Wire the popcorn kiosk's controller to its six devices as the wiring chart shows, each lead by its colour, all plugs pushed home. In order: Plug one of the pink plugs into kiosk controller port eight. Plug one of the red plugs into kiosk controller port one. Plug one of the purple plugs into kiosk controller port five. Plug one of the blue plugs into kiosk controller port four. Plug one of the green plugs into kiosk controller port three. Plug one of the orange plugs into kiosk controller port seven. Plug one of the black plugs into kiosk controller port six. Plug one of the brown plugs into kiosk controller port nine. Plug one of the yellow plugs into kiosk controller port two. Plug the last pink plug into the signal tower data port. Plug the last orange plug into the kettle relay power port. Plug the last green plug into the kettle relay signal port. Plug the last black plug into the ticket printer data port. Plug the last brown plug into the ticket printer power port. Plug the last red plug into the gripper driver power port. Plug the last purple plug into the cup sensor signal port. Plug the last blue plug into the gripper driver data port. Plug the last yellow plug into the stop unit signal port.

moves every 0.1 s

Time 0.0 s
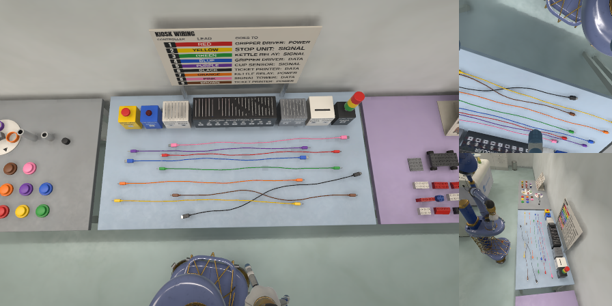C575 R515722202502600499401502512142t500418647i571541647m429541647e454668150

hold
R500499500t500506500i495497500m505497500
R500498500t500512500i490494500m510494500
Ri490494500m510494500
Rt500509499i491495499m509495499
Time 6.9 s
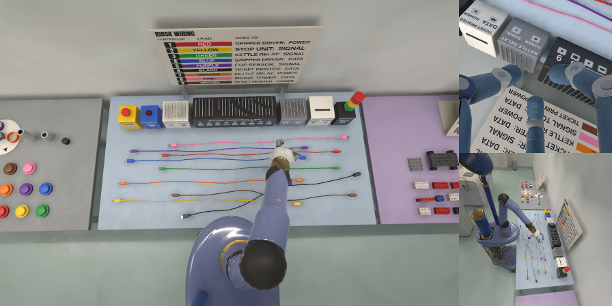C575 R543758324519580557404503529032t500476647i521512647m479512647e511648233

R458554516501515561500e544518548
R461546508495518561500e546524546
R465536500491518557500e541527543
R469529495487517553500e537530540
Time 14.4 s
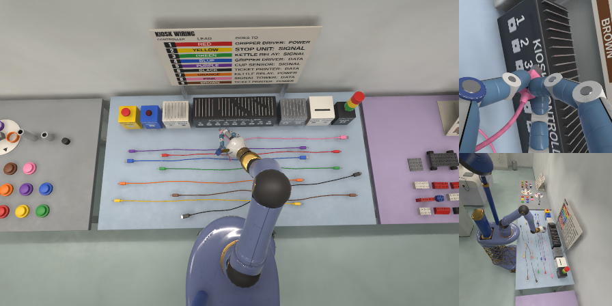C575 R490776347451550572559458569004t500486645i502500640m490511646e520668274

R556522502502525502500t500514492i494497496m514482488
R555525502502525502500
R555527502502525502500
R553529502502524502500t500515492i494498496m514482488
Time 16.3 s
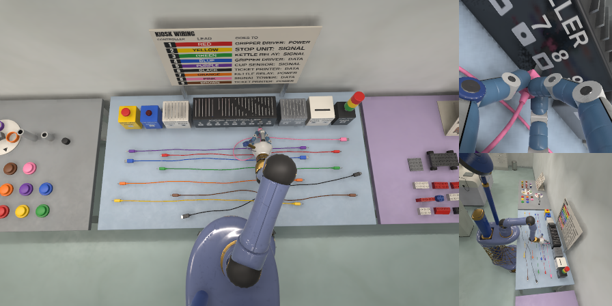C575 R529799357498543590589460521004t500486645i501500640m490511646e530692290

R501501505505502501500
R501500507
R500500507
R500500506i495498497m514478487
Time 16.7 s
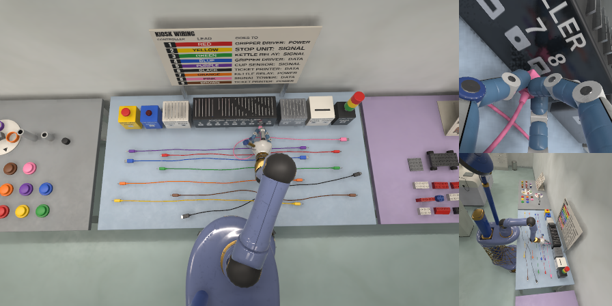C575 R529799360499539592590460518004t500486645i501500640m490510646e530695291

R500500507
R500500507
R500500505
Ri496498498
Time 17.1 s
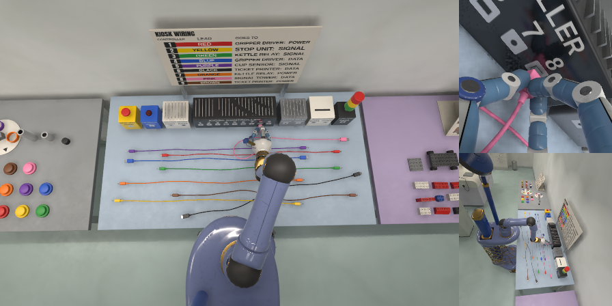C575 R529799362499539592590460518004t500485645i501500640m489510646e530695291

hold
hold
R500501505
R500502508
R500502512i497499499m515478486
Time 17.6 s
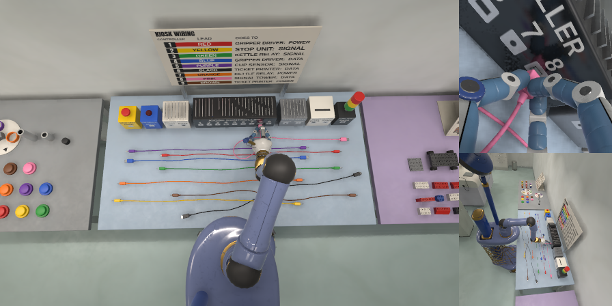C575 R529799362499539592590460518004t500485645i501500640m489509646e530695291

R500502514
R500502514i491496494m520485486
Ri490495492m520485485
Rt500517491m520485485
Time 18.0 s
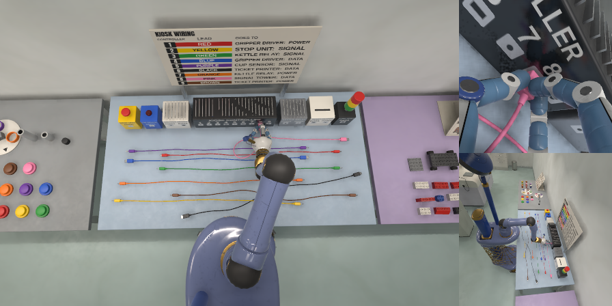C575 R529799364499539592590460518004t500486645i502500640m490510645e530695292

R500502508t500517491m520484485
Rt500513494i492496494m516487490
R500502504t500504498i497498498m506495497
R501502501t500499500i501500500m499500500
R501502501t500498500
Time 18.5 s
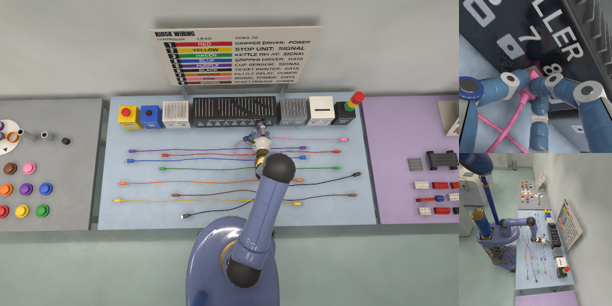C575 R529799364499539592590460518006t500485645i502501640m490511645e530695292

R501502500t500498500i502501500m498500500
R500501499t500498500i502502500m498500500
R500499497t500497500i503502501m496501500
R500491492i503502501
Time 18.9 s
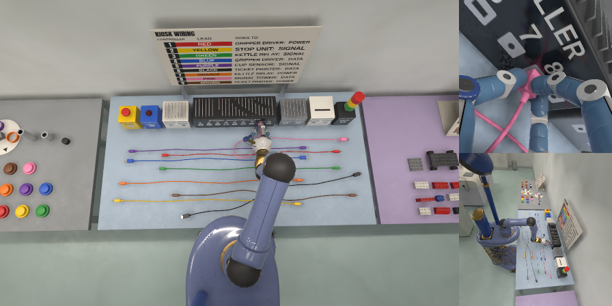C575 R529799363499539592590460518011t500481645i504502640m488512645e530695292

R502484486500501500500t500498500i504503501m497501500
R513482484499508499500t500497501i511507504m495501501
R526485484497515499500t500497501i512507504m495500501
R535490487496521500500i511506504m495499501
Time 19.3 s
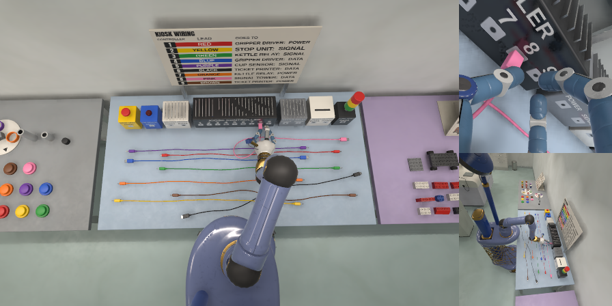C575 R534793358507540591591459511020t500479646i511506643m484513646e529687287

R540495489496524500500t500498501i507504503
R541497491496525500500
R542496491495525500500i502502501
R542497491495526500500
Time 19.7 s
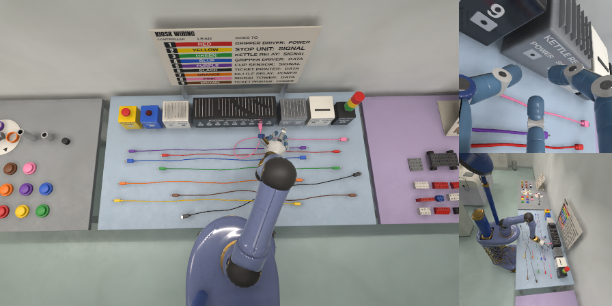C575 R554791352539546579589459479030t500476647i520511646m480512646e527683285

R543499491496526500500m499500500
R542501492496526501500
R542503491496526502500
R541504491497526502500
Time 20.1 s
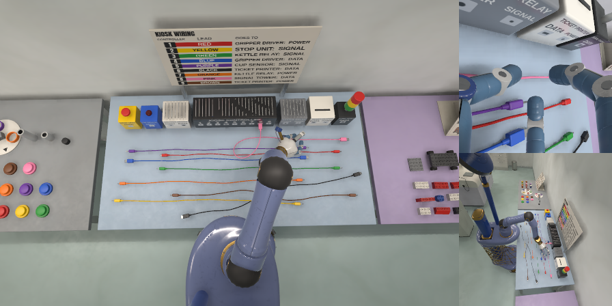C575 R572791348562551560578459454031t500476647i520512646m479512646e525683286

R542505492498526502500
R542507492498526503500
R542508492498526504500
R543508493498526504500
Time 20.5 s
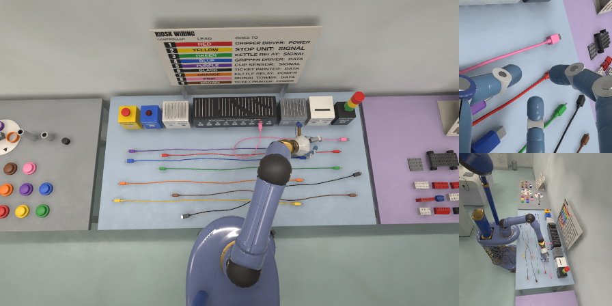C575 R591794343577555531557460429032t500476647i520512646m479512646e526689290

R542510494498524503500
R535519495499517502500
R526525496500510502500
R513516498500505501500
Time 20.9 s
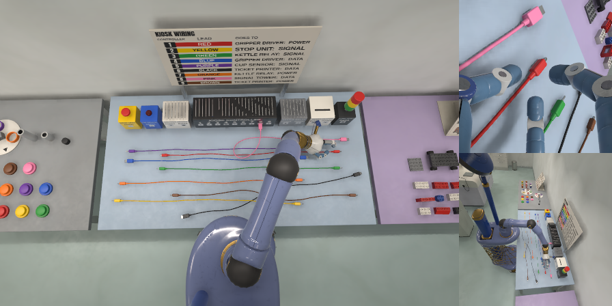C575 R608801340581559506536460416032t500476647i520512646m479512646e534701293

R504505499
hold
hold
R515506496500501500500t500502500i499499500m502499500
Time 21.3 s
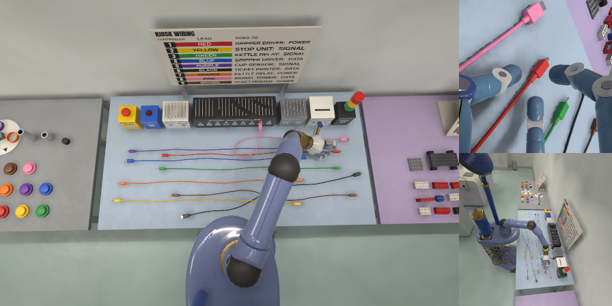C575 R610804339580559504533460415032t500476647i520512646m479512646e535703293

R528512493t500504499i497498499m503498499
R526515494500501500500t500501500i499499500m501499500
R515514497
R506508499m500500501
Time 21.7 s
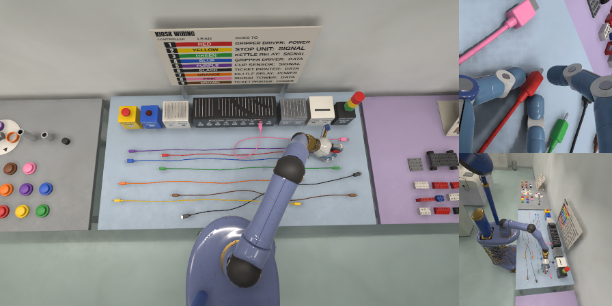C575 R619809337581559502532460414025t500481645i519511646m483511646e540709293

R503506499t500499501i498499500m500499501
Rt500505502i493496500m504496501
Rt500503502i495497500
Rt500501500i493496497m505494498
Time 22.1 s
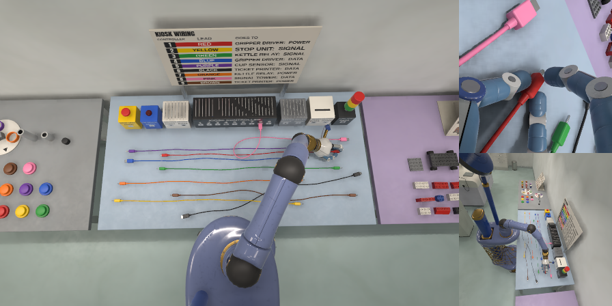C575 R620809337581559503532460414015t500488645i515508647m487511646e541709293

Rt500505497i488493493m511490493
R501500499t500508495i485491490m515488490
R500495499i488493493m513489491
R500489499t500509496i493496497
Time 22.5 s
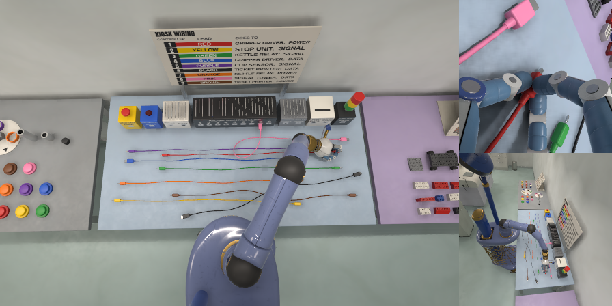C575 R620809337580559502532460414005t500488644i505503641m490509645e541709293

R500485500t500506498i500500501m507492496
R500489500
Rm507492495
hold
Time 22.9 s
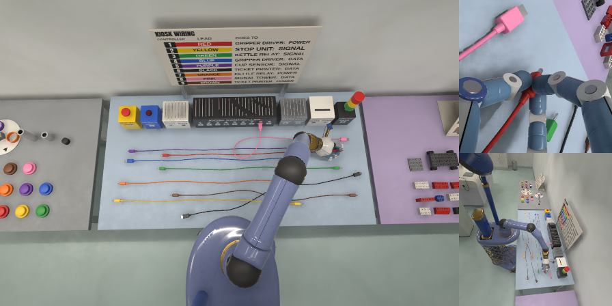C575 R620805337580559502532460414005t500487645i505502641m489509646e541705292

hold
R496484500501496499500t500510495i496497498m511489492
R488469500501491499500t500511494i495497496m512488491
R470472500501488499500t500512494i494496496m513487491
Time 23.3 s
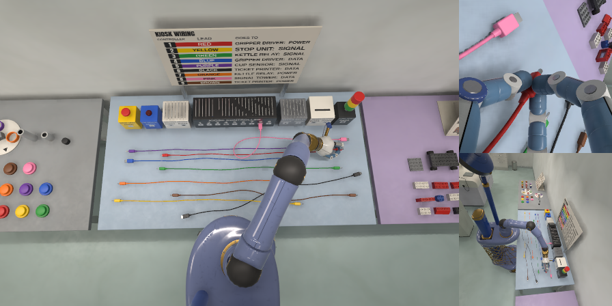C575 R618798338581559508537461416005t500488645i505502641m490509645e538698290

R452482501500485499500t500513493i493495495m514486490
R442490503500484498500t500515492i491494494m517485488
R439493503500484498500t500517491i489493493m519484486
R438494503500483498500t500518490i489493492m520483485e478480494
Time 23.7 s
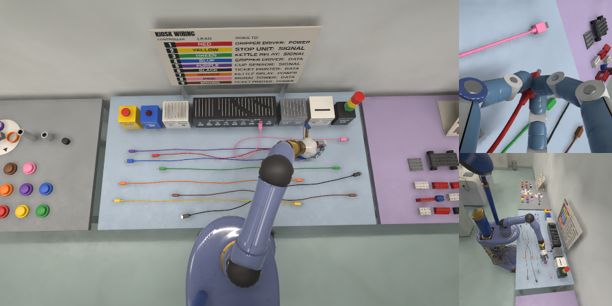C575 R597792339578557525553460425004t500488645i504502641m490509645e525686288

R438494504501483499500
R439494504501484499500m519482484
R439495504501484498500
R439496504501483498500
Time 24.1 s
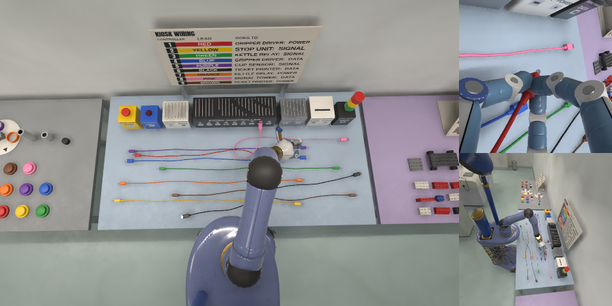C575 R570790341571555545569460440003t500488645i503501641m490509645e516679285

R439498505501483499500
R439499504501483499500
R439499504501483499500
R439500504501483499500
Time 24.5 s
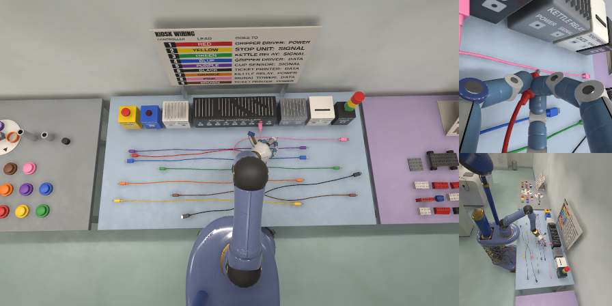C575 R543788343558552562581459459003t500488645i503501641m490509645e506677284

R440502504501484499500i490493493m519481484
R440504503502484499500
R440504503502483499500t500515491i493495495m516482487
R440505504502483500500t499517490i492494494m518481485
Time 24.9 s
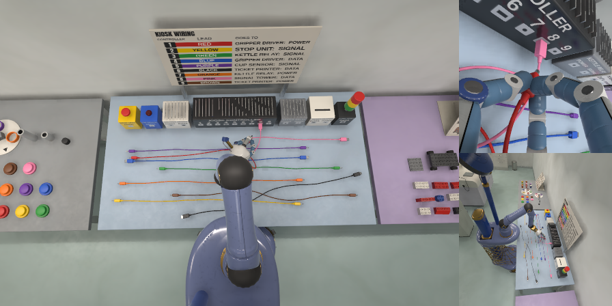C575 R512790346539550577589458482003t500488645i503501641m490508645e496679285

R440506504502483500500t499516491i494495496m516482487
R440506504502483500500t499517490i492494494m518481485
R440506504502483500500t499516491i494495496m516481487
R440507505502484500500t499514492i497497498m513483489
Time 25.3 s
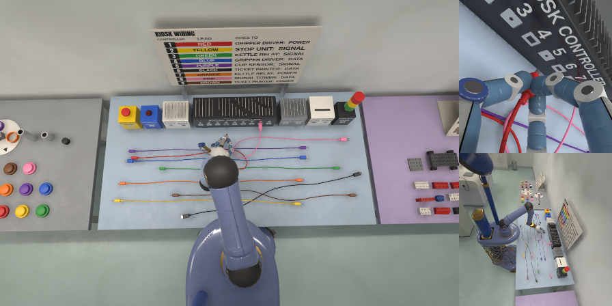C575 R485792348519548586591458503003t500488645i503501641m489508646e487683287

R441508506502484500500t499516491i495496496m515482487
R447510509502485500500t499517489i493495494m518480484
R458513512501487500500t499518489i492494494m519480483
R476513517501492500500t499518489
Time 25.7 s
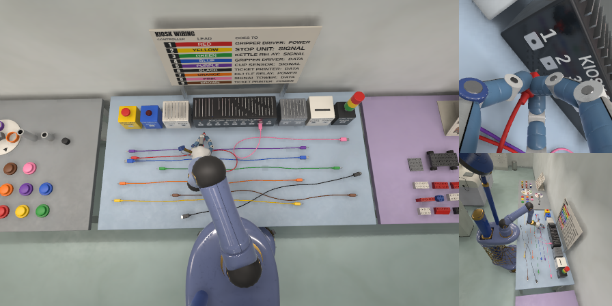C575 R461797351501545589588457521003t500488645i503501641m489508646e479690288

R492510520t499519489
R500506514
hold
Rt499516491i496497497m516481486
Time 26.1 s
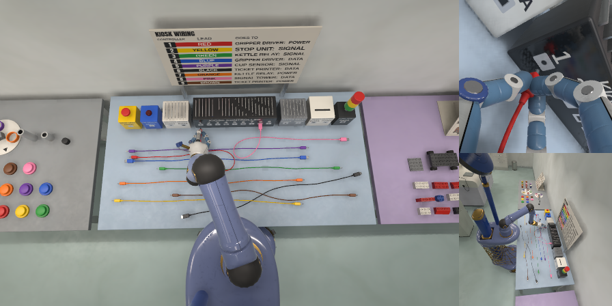C575 R459800357499545589587457523003t500488645i503501641m489508646e479694291

Rt499513493i501499500m512483489
Rt499514492
Rt499514492
Rt499514492
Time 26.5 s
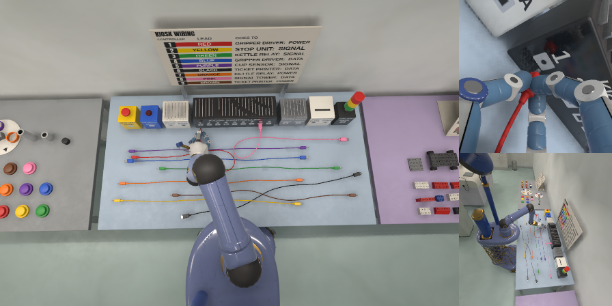C575 R459800357498545589587457523004t500488645i504501641m489508646e479693291

R501499501502500501500
R500499503503500501500
R500499506
R500500507501500500500t499515492i500500501
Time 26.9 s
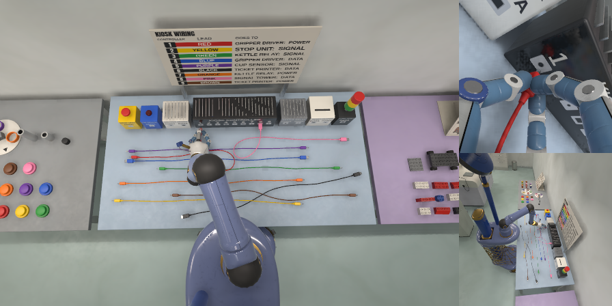C575 R459799358498542591588457522004t500488645i504501641m489508646e479694291

R500500507
R500500507
R500500507
R500499506t499515491i499499499m514481488
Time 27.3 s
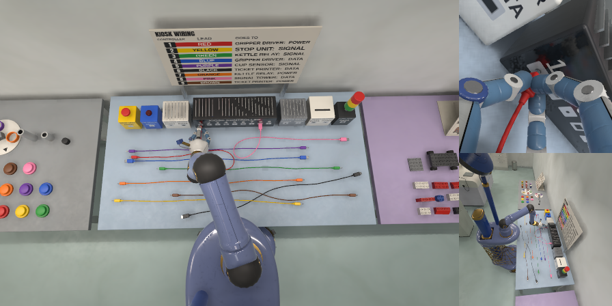C575 R459799361498542591588457522004t500488645i504501642m489508646e479695292

R500499505t499517490i496498498m516480486
Rt499519488i494496496m518479484
Rt499519488i493496495m519478482
Rt499518489
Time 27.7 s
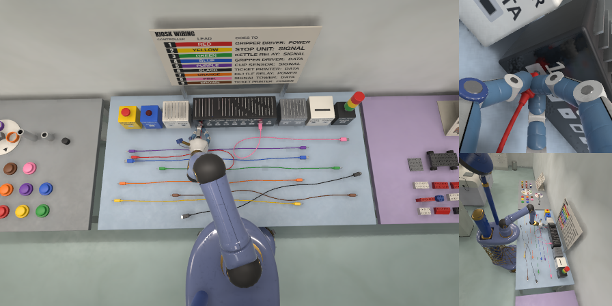C575 R459799361498542591588457522003t500488645i503501641m489508645e479695292

R501500504t499518489m519478483
R500501506t499518489m520478482
R500501508t499519489i493496495
R500501511t499519488
R501501512t499519488m520478481
